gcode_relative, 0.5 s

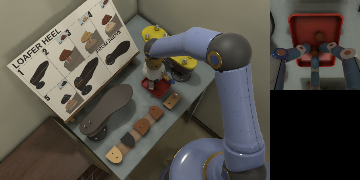R 502 -134 23, 0 1 -100, 51 86 0, 22, tips 0 -19 147, 17 10 146, -17 10 146. Base. Camera 206 227 1008, 30 -26 -92, -74 -68 -5

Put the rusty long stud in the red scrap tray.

G91 G1 X3.2 Y0.6 Z-0.1 A0.0 B0.0 C0.0 S23.4
